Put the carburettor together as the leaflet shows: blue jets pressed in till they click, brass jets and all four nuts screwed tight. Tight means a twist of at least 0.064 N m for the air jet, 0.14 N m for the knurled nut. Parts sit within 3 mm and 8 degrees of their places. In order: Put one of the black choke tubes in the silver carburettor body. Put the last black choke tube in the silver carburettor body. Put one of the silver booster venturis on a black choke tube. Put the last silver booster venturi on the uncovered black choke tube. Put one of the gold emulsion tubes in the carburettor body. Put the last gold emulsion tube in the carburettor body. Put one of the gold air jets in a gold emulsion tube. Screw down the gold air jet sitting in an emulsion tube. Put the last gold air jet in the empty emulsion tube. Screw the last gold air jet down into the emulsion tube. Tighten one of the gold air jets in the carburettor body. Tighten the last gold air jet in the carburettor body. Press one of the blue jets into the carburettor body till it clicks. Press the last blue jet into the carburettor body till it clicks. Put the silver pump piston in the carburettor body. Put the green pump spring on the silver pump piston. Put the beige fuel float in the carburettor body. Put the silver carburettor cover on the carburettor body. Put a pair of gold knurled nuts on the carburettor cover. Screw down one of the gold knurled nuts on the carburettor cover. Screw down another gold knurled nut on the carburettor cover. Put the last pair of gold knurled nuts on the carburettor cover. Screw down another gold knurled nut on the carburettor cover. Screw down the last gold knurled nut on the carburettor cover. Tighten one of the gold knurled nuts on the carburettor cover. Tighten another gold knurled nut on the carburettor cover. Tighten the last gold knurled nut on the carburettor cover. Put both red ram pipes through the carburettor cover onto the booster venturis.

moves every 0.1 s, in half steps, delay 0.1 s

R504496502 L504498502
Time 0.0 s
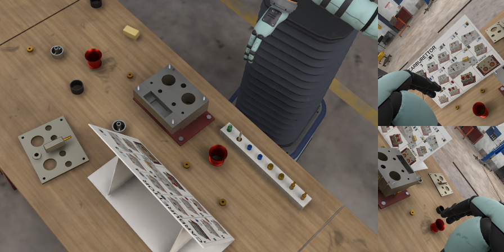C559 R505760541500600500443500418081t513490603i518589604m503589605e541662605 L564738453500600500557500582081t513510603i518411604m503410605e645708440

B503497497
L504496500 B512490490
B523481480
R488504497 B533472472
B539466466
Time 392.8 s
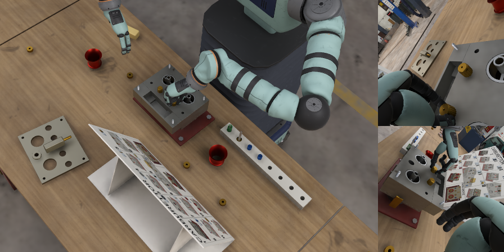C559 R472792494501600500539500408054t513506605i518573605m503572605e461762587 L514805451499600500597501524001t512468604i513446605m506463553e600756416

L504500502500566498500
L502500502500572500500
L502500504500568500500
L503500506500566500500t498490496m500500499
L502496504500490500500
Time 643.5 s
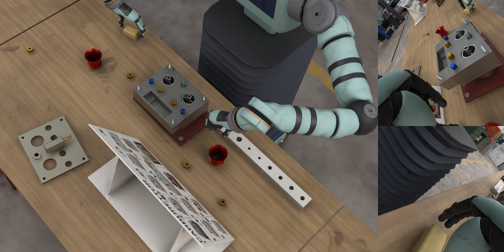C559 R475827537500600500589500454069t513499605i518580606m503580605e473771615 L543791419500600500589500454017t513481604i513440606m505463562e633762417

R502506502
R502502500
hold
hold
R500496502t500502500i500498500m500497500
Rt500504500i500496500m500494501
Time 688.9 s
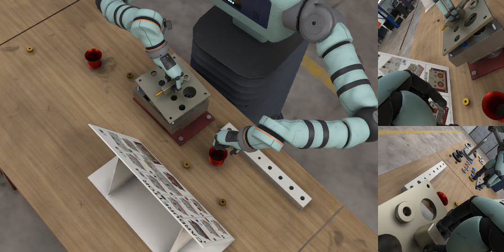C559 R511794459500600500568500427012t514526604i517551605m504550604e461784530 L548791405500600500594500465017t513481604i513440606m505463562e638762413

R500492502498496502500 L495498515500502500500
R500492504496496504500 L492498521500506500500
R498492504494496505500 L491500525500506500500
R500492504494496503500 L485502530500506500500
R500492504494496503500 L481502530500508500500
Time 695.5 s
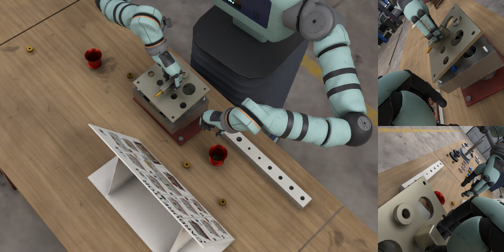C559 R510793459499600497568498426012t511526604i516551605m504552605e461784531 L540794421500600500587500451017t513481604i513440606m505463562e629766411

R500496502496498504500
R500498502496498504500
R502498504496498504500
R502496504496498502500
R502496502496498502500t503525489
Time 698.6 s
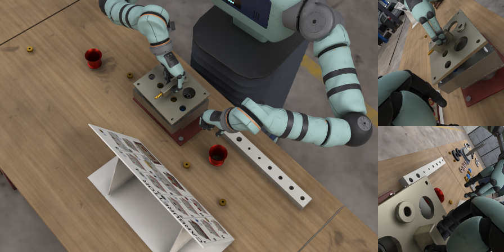C559 R511795459489599487569498428012t513526604i516551605m504551605e463788532 L540794421500600500587500451017t513481604i513440606m505463562e629766411

hold
hold
hold
R500494504498500500500
R498494502
hold
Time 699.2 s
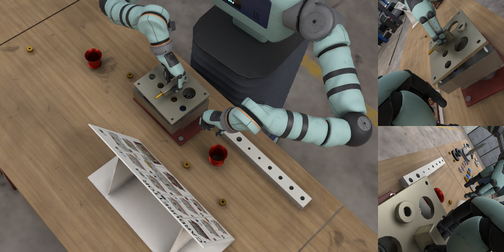C559 R511795459489598486569497428012t513526604i516551605m504551605e463789533 L540794421500600500587500451017t513481604i513440606m505463562e629766411

R498494502500498500500
hold
R500496504498498500500
hold
R500494504
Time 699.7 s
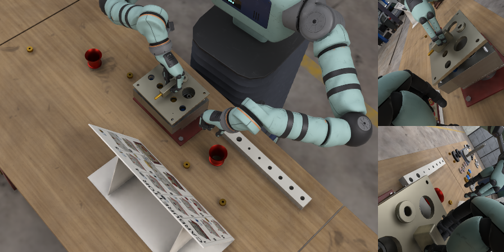C559 R510796459490598485570497429012t513526604i516551605m504551605e463789533 L539794421500600500587500451017t513481604i513440606m505463562e629766411

hold
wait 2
R502496504
R502496504498500502500
R502496504496500502500t502525489m499492497
R502498504496500502500
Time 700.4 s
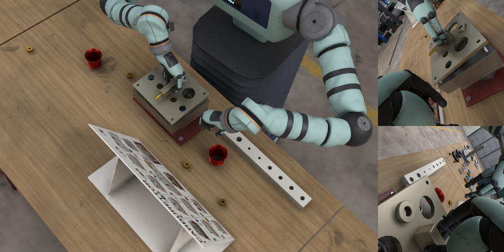C559 R510796459489598484570497429012t513526604i516551605m504551605e464790534 L539794421500600500587500451017t513481604i513440606m505463562e629766411

R503498506496500502500
R503498506496498504500
R500500504496498504500
R502500504496500502500
R502498504496500502500
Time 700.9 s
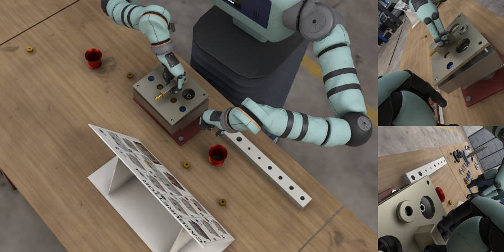C559 R511798459486597481571496430012t512526604i516551605m503551605e465792535 L539794421500600500587500451017t513481604i513440606m505463562e629766411

R500498504
R500496504
hold
hold
R502494504498500502500
R502496504
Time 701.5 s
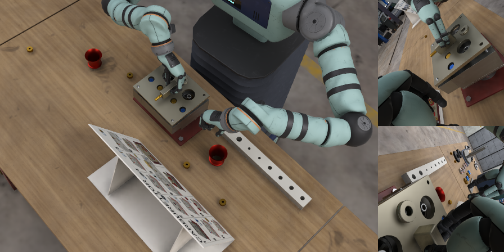C559 R511798459485597480571496430012t512526604i516551605m503551605e465792535 L539794421500600500587500451017t513481604i513440606m505463562e629766411

R502498504498500502500
R501500506t501525490
R501500506496500502500
R502500504
R502500504
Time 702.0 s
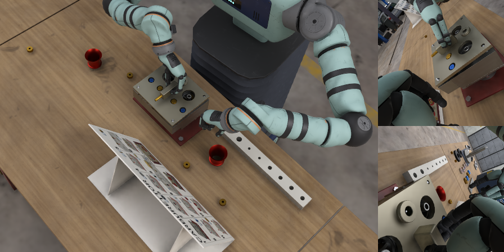C559 R511800459483596478571496430012t512526604i516551605m503551605e466794537 L540794421500600500587500451017t513481604i513440606m505463562e629766411

R500500504498500502500
R500500504
R500500504496500502500
R501500506
R503500506
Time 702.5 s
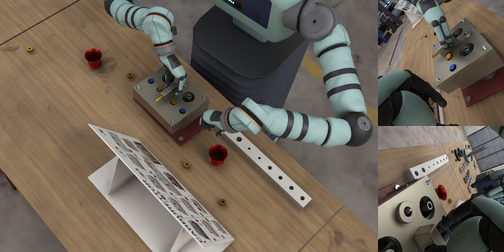C559 R511801460482595476571496430007t511529604i516548605m503550605e466795538 L540793421500600500587500451017t513481604i513440606m505463562e629766411

Rt504524490i501483493m501492497
R500494502m501491496
Rt505523490
hold
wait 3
R500498502t503521491i500485493m500492496
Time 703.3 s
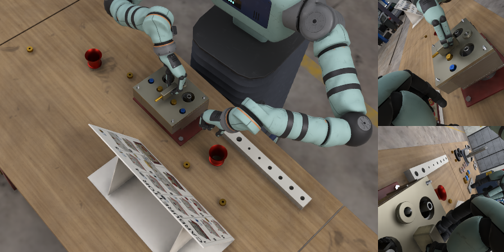C559 R511801460482595476571496430006t512530604i518548605m503549605e466795538 L540793421500600500587500451017t513481604i513440606m505463562e629766411

Rt501510497i500493498m500496499
Rt500499500i499500500m500501500
Ri499501500
Rt500499500i499502500m500502500
Rt500498500i500502500m500503500
Rt500496500i500504500m500505500
Rt500490500i500510500m500510500
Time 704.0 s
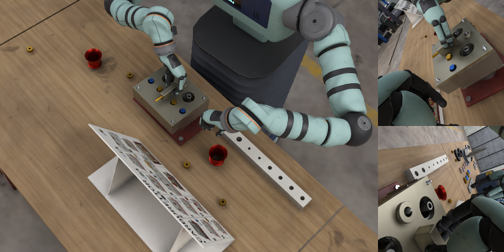C559 R511801460482595476571496430013t512526604i517551606m503553605e466795538 L540794421500600500587500451017t513481604i513440606m505463562e629766411

Rt501489500i500512500m500510500
Rm500508500
Ri501505500
hold
hold
hold
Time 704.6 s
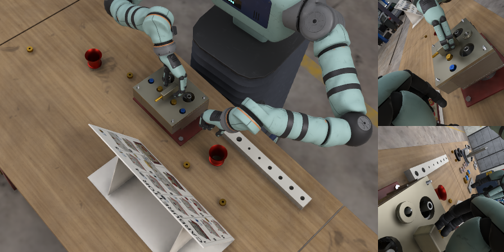C559 R511801460482595476571496430035t513515604i518563606m503563605e466795538 L540793421500600500587500451017t513481604i513440606m505463562e629766411

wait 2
R500490504 L498500500t500502500i500498500
R500480504 L494502499500502500500
R500470502 L490506497500504500500
R500462502 L485510495500504500500
R493462511502500498500 L483516494500504500500t500501500
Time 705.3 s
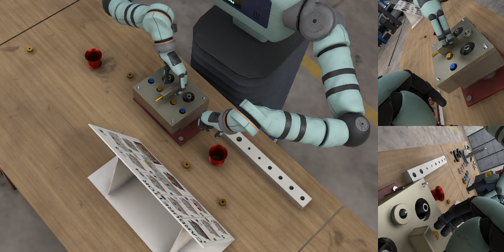C559 R511796460482595476571496430035t513515604i518563606m503563605e464791535 L538795420500600501586500450020t513483604i513438606m505463562e626767411

R480464520506500495500 L479518492498506500500
R461476534509500493500e475476531 L475520489498508500500
R448488546513500491500e475484551 L474522487500508500500
R440496559515500488500e473486569 L475524489500506500500i499500500
R435502567517500488500e474484583 L475524489498506500500
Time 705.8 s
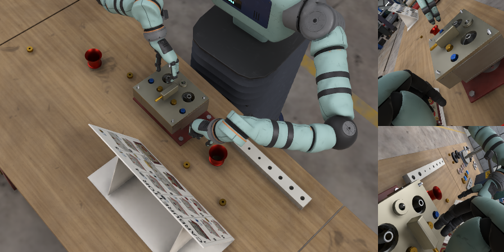C559 R502790468488598483571497430035t513515604i518563606m503563605e456785546 L531802416500600501583500444020t513484604i513438606m505463562e618772411

R433502569517500488500e480480582 L479526490498508500500
R432504563517500488500e486480576 L483526492498508502500
R439516557517500488500e495490567 L485526493
R449530550513500493500 L489526495500504500500
R462546536508500497500 L493526495
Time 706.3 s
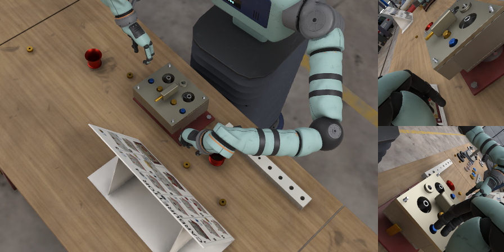C559 R485794486499600498571499429035t513515604i518563606m503563605e454782567 L526810414500600501580500439020t513484604i512438606m505463562e612776412

R472560523 L496524498498502500500
R479562514502500500500 L500524500498502500500
R483560512e526540515 L502524500500504500500
R489552511 L502522500
R495544509 L502520500
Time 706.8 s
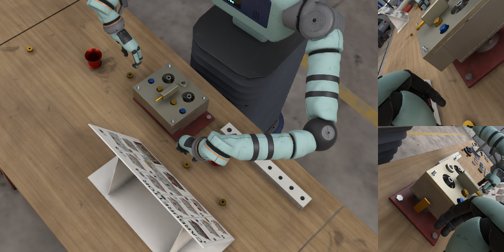C559 R478810491501600500571500430035t513515604i518563606m503563605e460791575 L525817413500600501578500437020t513484604i512438606m505463562e611780414

R499538506 L502516500498502502500
R500534504 L502512502
R502524502 L500508502500502500500
R502518500 L500506502
R500512500 L500502502
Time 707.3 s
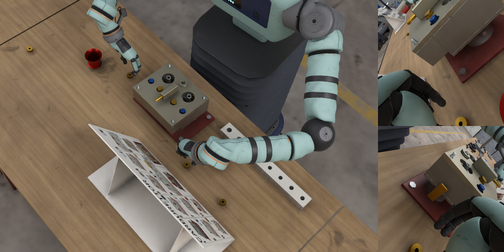C559 R477820492500600500571500430035t513515604i518563606m503563605e464796576 L525822413500600500577500436020t513484604i512438606m505463562e610782415

R502506500 L500500502
hold
hold
L502498500
hold
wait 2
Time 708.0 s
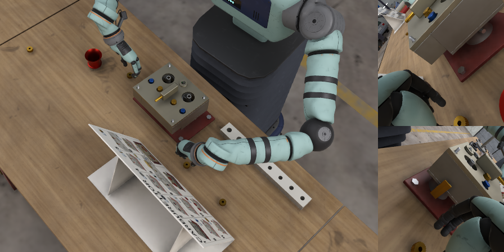C559 R477822492500600500571500429035t513515604i518563606m503563605e465796576 L524822413500600500577500436020t513484604i512438606m505463562e610783415

R500498500
hold
R502498500
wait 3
Ri500501500m500499500
Rt500494501i499507501m500492497
Rt500485502i497517501m501479483
Rt500478500i496520499m502475466
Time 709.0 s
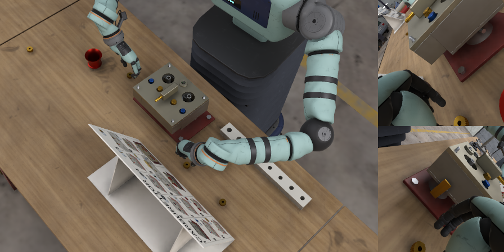C559 R477822491500600500571500429038t513513605i517567606m503559603e465796576 L524822413500600500577500436020t513484604i512438606m505463562e610783415

Rt500480498i496518497m501482465
Rm501493478
Rm500498491
Rm500499495
Rm500500496
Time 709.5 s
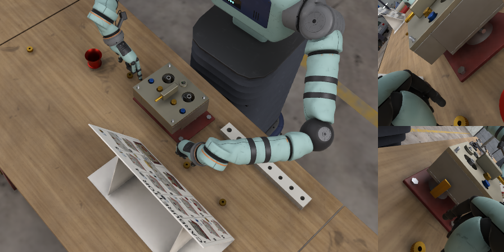C559 R477822491500600500571500429059t513490604i513589604m505536566e465796576 L524822413500600500577500436020t513484604i512438606m505463562e610783415

R502500502t500509501i500495501 L504500500
R500506502t500514501i500489501 L504506498
R500514502t500514501i500489501e512514499 L504512498
R500518504t500511500i500488500e516518498 L504514498
R500518504t500511500i500487500 L502514498
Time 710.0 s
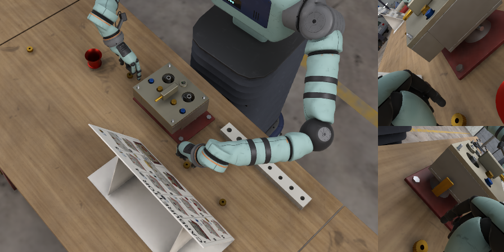C559 R477824492500600500571500430041t513503605i513578605m505536563e467799576 L525825412500600500577500436020t513484604i512438606m505463562e610784416

R498516504t500512500i500488500 L500512500
R498514502t500503500i500497500m500500499 L500510500
R500512502t500511498i500490499m500500498 L502510500
R502508502t500501500i500496500m500500499 L504508502
R502506500t500502500 L504506502
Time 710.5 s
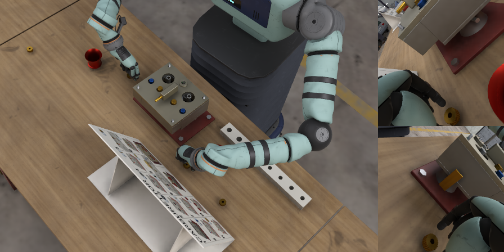C559 R476829492500600500571500429021t513516604i513563605m505536562e469801577 L525829412500600501577500436020t513484604i512438606m505463562e610786417

Rt500506499i500493499
Rt499500500i499500500m500500501 L502500502
R500498502t500499500
Ri500504501
hold
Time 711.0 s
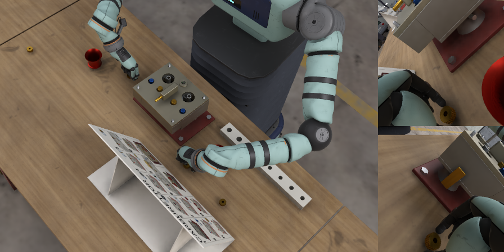C559 R476830492500600500571500430019t512517604i512561605m505536562e469801577 L525830412500600500577500436020t513484604i512438606m505463562e610786417

Rt500505500i500495500 Lt500495500i500507500
L500498502
R502498502i500494500 L498498502t500495500i500507500
Rt500504500i500495500 Lt500496500i501507500
Rt500504500i500495500 Lt500496500i501507500
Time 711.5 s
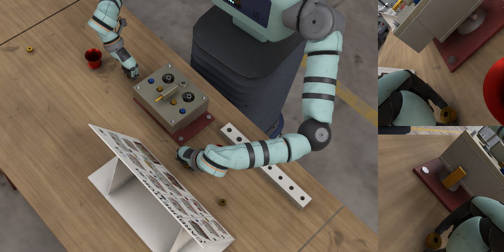C559 R476830492500600500571500429012t513522604i513556606m505536562e469801577 L525830412500600500577500436011t513478604i513445606m505463562e610786417

Ri500494500 Lt500496500i501507499
Rt500504500i500494500 Lt499500500i500503499
Rt500502500i500498500 Lt500496499i501506498
Rt500503499i501496498 Lt500491498i501509497m500500498
Rt501507498i502492497m500500498 Lt501489497i501510497m500500497
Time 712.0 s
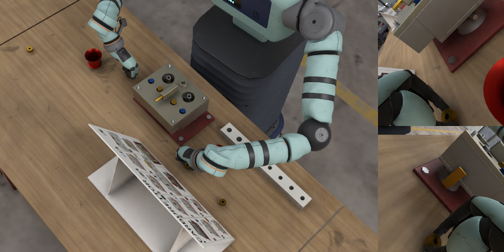C559 R476830492500600500571500429008t513524605i513552606m505536562e469801577 L525830412500600500577500436008t513477605i513450605m505463562e610786417

Rt501509497i502490496m500500497 Lt501489497
R502496502t501510497i501491497 Li502510497m500500497
Rm500500497
Rm500500497 Lm500500497
hold
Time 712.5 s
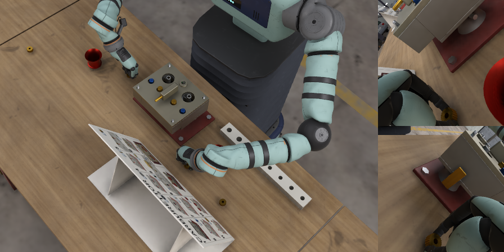C559 R476830492500600500571500429006t513525604i513551605m505537558e469801577 L525830412500600500577500436007t513476604i514449606m505463557e610786417

R502494500 L502492502
R502486502m500500497 L502484502m500500498
R500474502 L502472500
R498464502 L500458500
R500458502m500500498 L500448500m500500498
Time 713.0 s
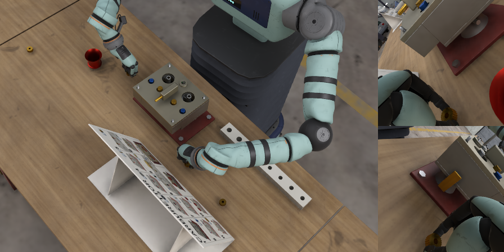C559 R476825492500600500571500429006t513525604i513551605m505537555e467798577 L525824412500600500577500436007t513476604i514449606m505463555e610783416

R502454502 L500444500
R502448500e479476492 L504436502500498500500
R500438500m500501499e477472490 L507428505500494500500
R498430502500502500500 L509418507500492500500
R500426502 L507412505500492500500
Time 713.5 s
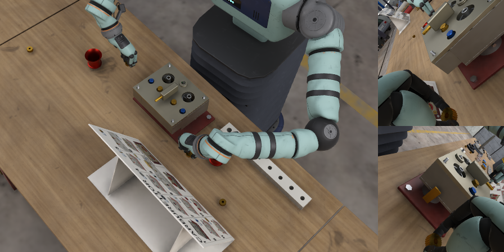C559 R476810492500600500570500429007t513525604i513551605m505537553e460790576 L525806412500600500579500439007t513476604i514449606m505463553e612774411

R505428493500504500500 L508420521502490500500
R508432481500506498500 L513442549502488500500
R512442465500506498500 L515464571500488500500
R519458448500508500500e485488437 L517482583502488500500
R524476437500510500500e495502428 L519494587502488500500
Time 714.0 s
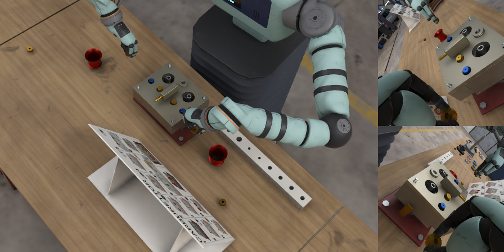C559 R478795485500600501566500425007t513525604i513551605m505538553e453780566 L529793426500600500585500448007t513476604i514449606m505463553e617766409

R527492433498510500500 L519498588502488502500
R525498433498510500500 L521498586502488502500e506508501
R524498439498508500500 L521498582502490500500e496508502
R519498448498508500500 L518496575502492500500
R514500458498506500500 L519496562500492500500
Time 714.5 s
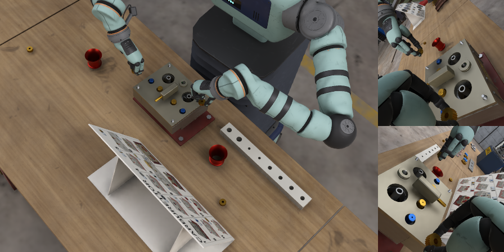C559 R484794467500600501560501420007t513525604i513551605m505538553e454781548 L534793448500600500590500457007t513476604i514449606m505463553e619767409

R511506471498504500500 L515502549500494500500
R506510481 L509508533502496500500
R503512492498502500500 L504512522
R504514498 L503516512
R502512500 L503516506
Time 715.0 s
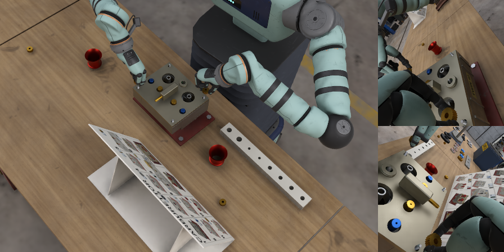C559 R485797462500600500558500419007t513525604i513551605m505538553e456783545 L536796457500600501592500461007t513476604i514449606m505463553e618769410

R502508502 L500510504
L500504502
hold
R500498502
Lt502491498m500499499
hold
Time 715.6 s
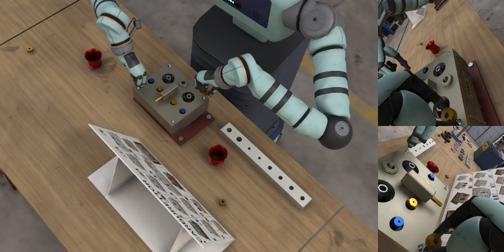C559 R485799462500600500558500419007t513525604i513551605m505538553e457784545 L536798457500600501592501460007t513476604i514449606m505463553e618770410

R502498502 L500500502
R502500502 L498502500
R502502504 L496504500
R502502502 L496506500
R502502502 L498504500
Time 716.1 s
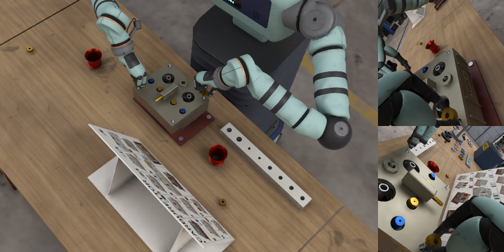C559 R486800462500600500558500419007t513525604i513551605m505538553e457785545 L535799457500600501592500460008t514476604i514450606m505462552e617772411

R502502502 L500502498
R502500502
L502498502498500500500
L502498502
hold
